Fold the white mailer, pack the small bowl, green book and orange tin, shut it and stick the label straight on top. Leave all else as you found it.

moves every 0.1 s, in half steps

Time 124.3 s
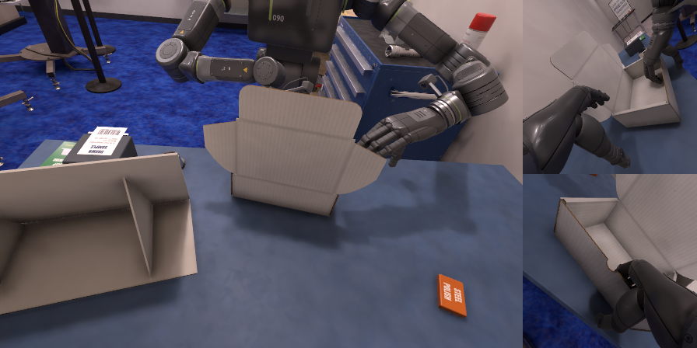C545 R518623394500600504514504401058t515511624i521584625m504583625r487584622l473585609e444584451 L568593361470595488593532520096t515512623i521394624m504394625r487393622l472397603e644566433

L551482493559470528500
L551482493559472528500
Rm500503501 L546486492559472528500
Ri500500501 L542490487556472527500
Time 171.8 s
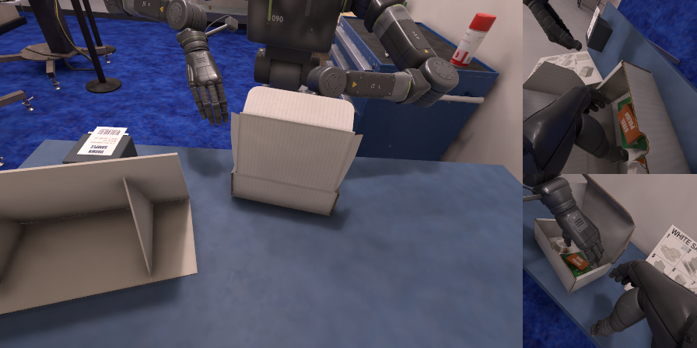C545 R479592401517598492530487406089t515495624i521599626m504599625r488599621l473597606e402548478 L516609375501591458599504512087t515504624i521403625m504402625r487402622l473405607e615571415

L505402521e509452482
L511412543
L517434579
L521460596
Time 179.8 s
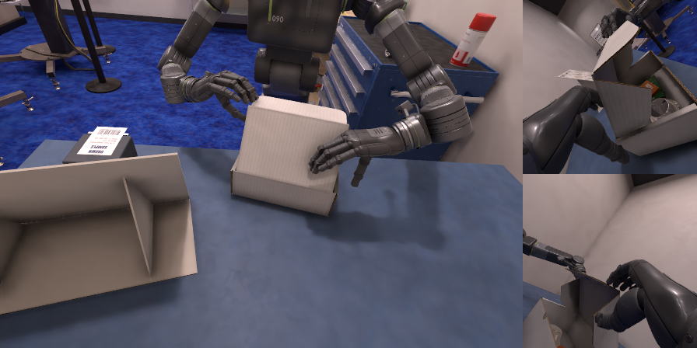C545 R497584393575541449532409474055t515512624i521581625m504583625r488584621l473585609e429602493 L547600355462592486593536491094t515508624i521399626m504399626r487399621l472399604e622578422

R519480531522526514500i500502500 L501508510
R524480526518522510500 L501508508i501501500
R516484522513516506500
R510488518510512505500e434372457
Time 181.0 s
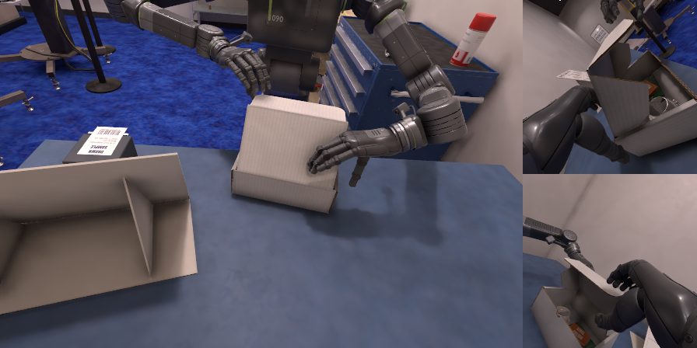C545 R505579403547567443530427439057t515511624i521583625m505583625r488584621l473585609e403552477 L547601356462591486592537491094t515508624i521398625m504399626r487399621l472399604e623579424

R525498512513512506500e522460448
R531496515513512506500e534422429
R533500510509512507500e555386409
R556512497e582408395 Li502504501e506494498
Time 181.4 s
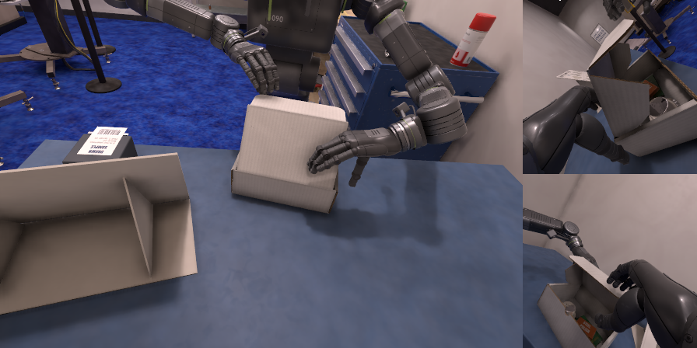C545 R511579406539574445527434430057t515511624i521583625m505583625r488584621l473585609e411536462 L547601356462591486592537491094t515508624i521399625m504399626r487399621l472399604e623579424

R581526489e613432386
R569520491e599450414
R531508498e553474463
Rm499500500 Li500503501
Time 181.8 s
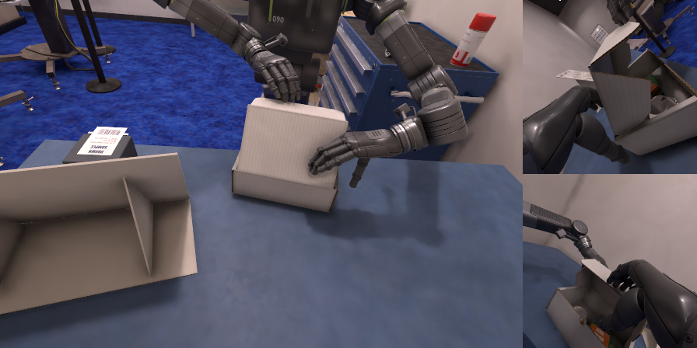C545 R523583403538574445527434430057t515511624i521583625m505583625r488584621l473585609e428526445 L547601356462591486592537491093t515508624i522399625m504399626r487399621l472399604e624579423

hold
hold
hold
Li500501500
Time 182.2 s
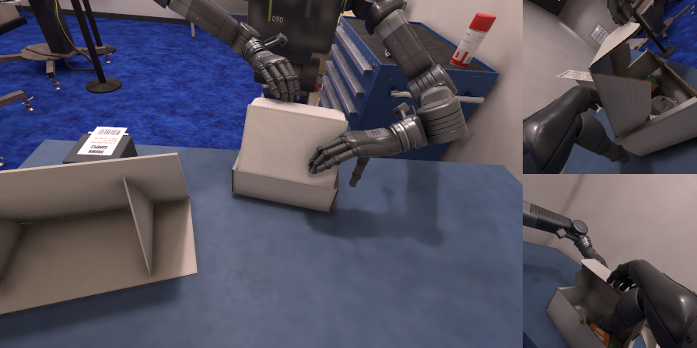C545 R523583404538574445527434430057t515511624i521583625m504583625r488584621l473585609e428526445 L547601356462591486592537491093t515508624i521401626m504399626r487399621l472399604e624579423

R501498502e511482494 Li500501500
Rm501500500 Li500501500
hold
R499498503 Li501500500
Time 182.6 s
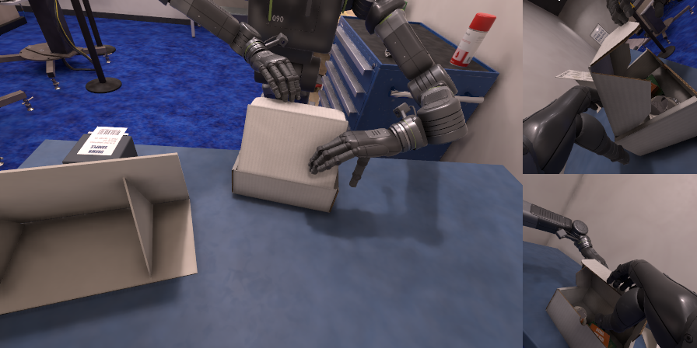C545 R523583404538574445527434430057t515511624i521583625m504584625r488584621l473585609e430524445 L547601356462591486592537491093t515508624i521400626m504399626r487399621l472399604e624578423

Rm500499500
R499502503 L498498505
R498518505 L499498515
R496532506 L499498522i500499500
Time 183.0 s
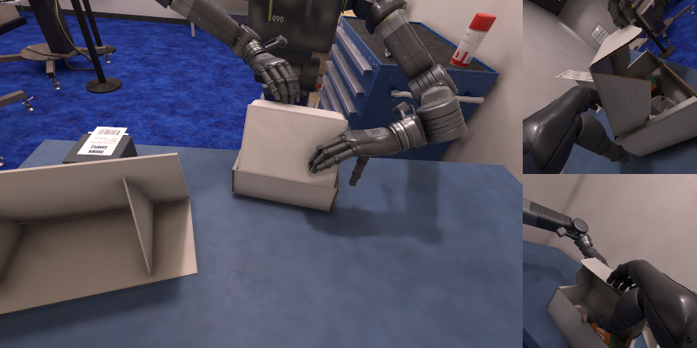C545 R523586404538574445527434430057t515511624i521583625m504583625r488584621l473585609e430525445 L547601358462591486593537491093t515508624i521400626m504399626r487399621l472399604e624579424

R494536502
R497536497 L497500510
R496538495e497544499 L499504509
R495540493e489552504 L501506510
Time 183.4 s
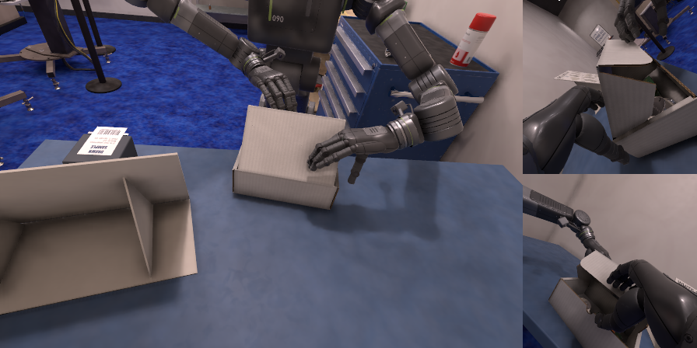C545 R522594403538574445527434430057t515511624i521583625m504583625r488584621l473585609e430533444 L547602359462591486592537491093t515508624i520399625m504399626r487399621l472399604e626579425

R495538493r499499501e489550506 L500506511
R495536493e490548508 L499506509i502500500
R497528499e492542507 L499506509
R499524504502500499500e494534506 L499508509
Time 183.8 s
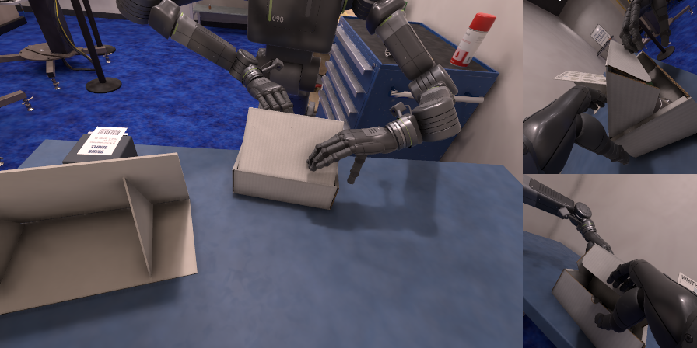C545 R522600402538574445527434430057t515511624i521583625m504583625r487583622l474586609e428543445 L548603360462591485592537491094t515508624i520398625m504399626r487399621l472399604e627580427

R501520508e498528505 L500510511i503501500
R501518508r500500499l497500500 L500510511
R501516508 L500510511i503502501
R501510508e496522508 L499510509
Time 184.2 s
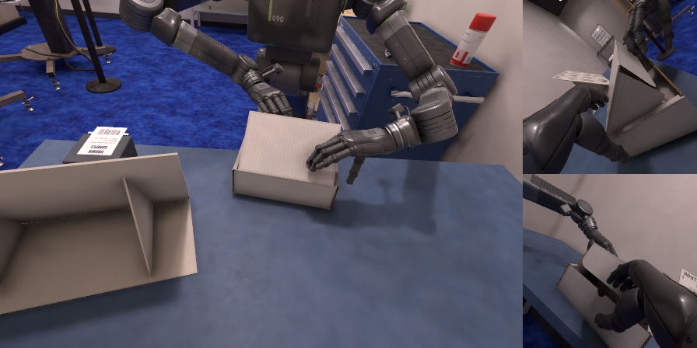C545 R522605404538575445527434430057t515511624i521583625m504583625r487583621l474584609e427548446 L548605362461591485592538491095t515508624i520397625m504399626r487399621l472399604e628581428

R500506506l497501500e491524512 L497512510
R499504504e493520509 L497514510i504504502
Rl497502500e495508504 L497518510i504505502
R499496503 L497520510i504507502
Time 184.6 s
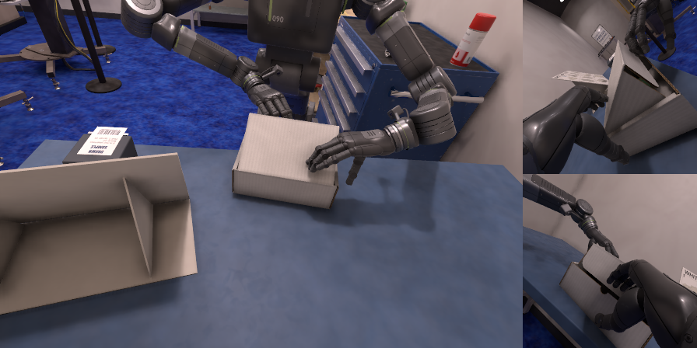C545 R522606405538575446527435429057t515511624i521583625m504583625r487583621l473583610e426552447 L548606362460591485592539492095t515508624i520395624m504399626r487399621l472399604e628582429

R501492508 L497520510
R501490515l498504499 L497520510i505509502
R501490516l498505499 Li505510502
R501488516l498505499 Li505511503
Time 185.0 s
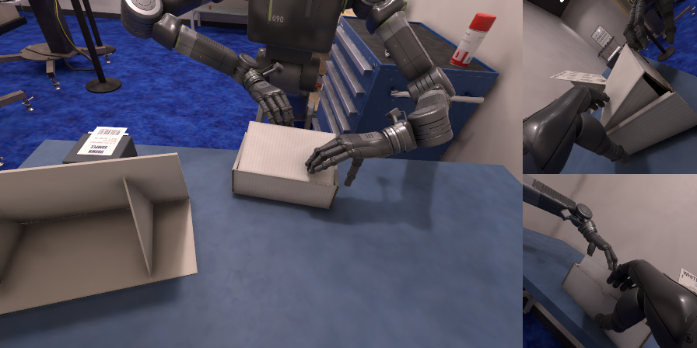C545 R523605408538575445527435429057t515511624i521583625m504583625r487583621l471587609e426552448 L548608363461591485592539491094t515508624i522397624m504399626r487399621l472399604e628582430

R505482526
R508476535l501499500 L499506504i502509502
R507474538
R506476534l502498500 Li501508502
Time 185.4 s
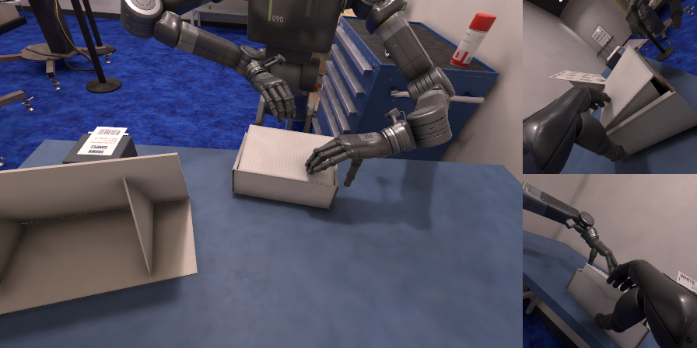C545 R524601413538575445527435429057t515511624i521583625m504583625r487583621l471587609e426552448 L548608363461591485592538491093t515508624i523399625m504399626r487399621l472399604e628582429

R502484518
hold
R501498502 Li500508502
hold
R499498490
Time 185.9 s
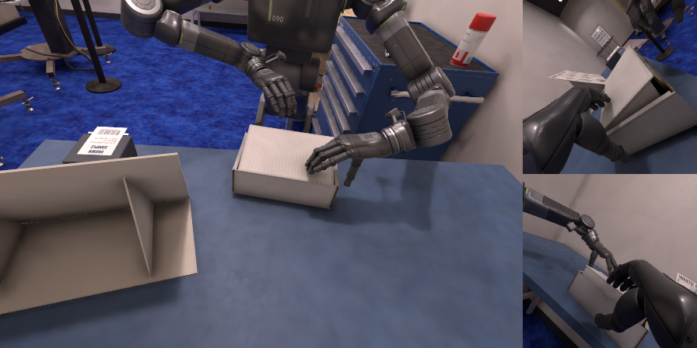C545 R525600416538575445527435430057t515511624i521583625m504583625r487583621l473586609e426552447 L548608363461591485592538491093t515508624i522399625m504399626r487399621l472399604e628582429

R494496451500496500500
R489498415500492500500
R487508403500492500500e497470499
R489518415500494500500 Li500508502
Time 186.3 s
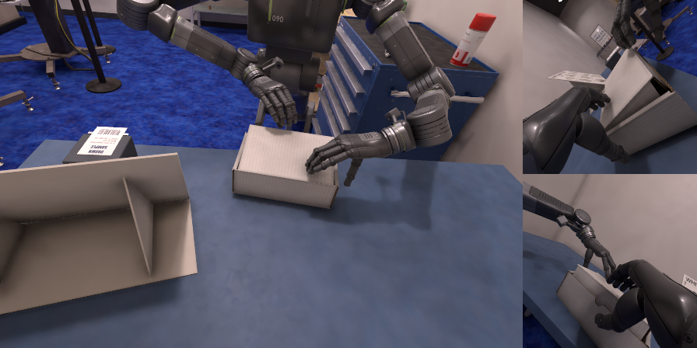C545 R523600401540575447530435431057t515511624i521583625m504583625r487583621l473586609e425547448 L548608363461591485592538491093t515508624i522399626m504399626r487399621l472399604e628582429

R495524455
R499524492 L503494503
R498522507 L512458504
R499522509 L525426506
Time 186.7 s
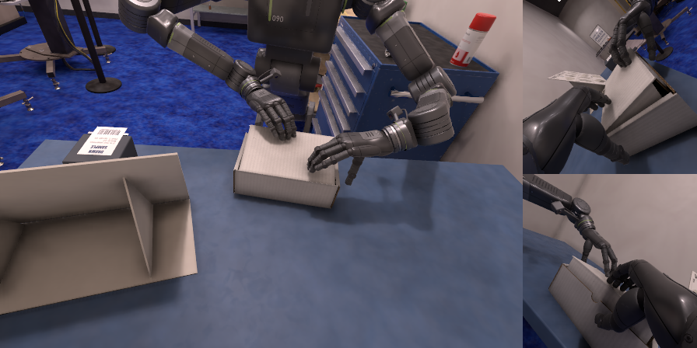C545 R523605395541575448531435431058t515511624i521583625m504583625r487583621l473586609e426549447 L549605364462591486592537491090t515508624i521405627m504399626r487399621l472399604e629581429

R499526509 L547418513i500498500
R500530506 L564430520i500494499
R499526504 L574438523i499494498
R499520503 L567448521
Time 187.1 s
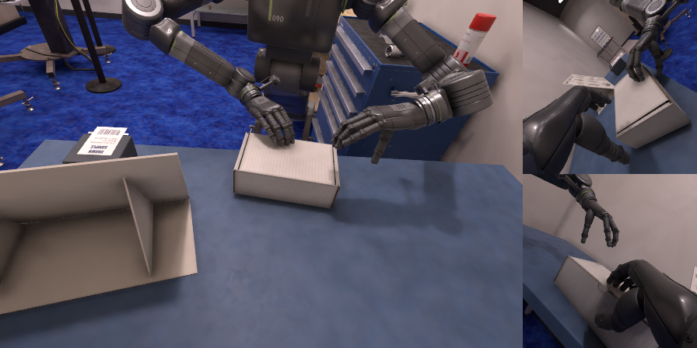C545 R523611396541575447531435431058t515511624i521583625m504585625r487583621l473586609e427554448 L561590367462591485593537491092t515508624i521401626m504399626r487399621l472399604e638574432

R499508503m499497500 L539470514i500498499
R499498503
R498494501m500496500
R498492501m500495500
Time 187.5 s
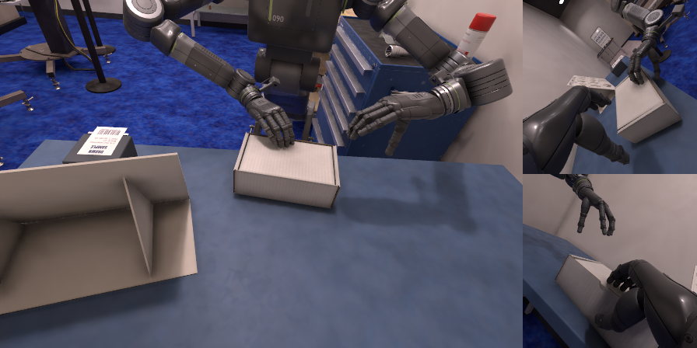C545 R523612396541575448531435431058t515511624i521583625m504584626r487583621l473586609e427554448 L567587368462591486593537491091t515508624i521404627m504399626r487399621l472399604e642572434

R498492501
R499492503m500497499
R499492503
R499492503m500501500
